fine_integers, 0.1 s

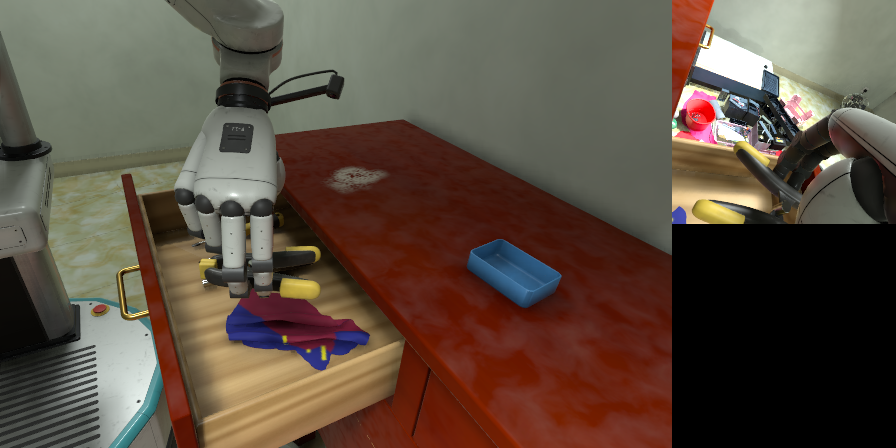R 439 443 782, 1 -1 -100, 89 -46 1, 53, tips 21 26 177, 34 101 178, 9 100 178, -15 61 79, -31 59 73. Camera 851 318 1111, -74 42 -52, 47 88 5
43943,44257,78175,26750,16249,150,5332,2144,2584,17661,3385,10103,17800,878,9988,17777,-1465,6059,7941,-3149,5911,7251

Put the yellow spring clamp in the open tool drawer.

44036,43944,75280,27868,14215,121,3844,2413,5275,17155,3239,8754,17514,881,8844,17435,-1498,6101,7895,-3047,5909,7311
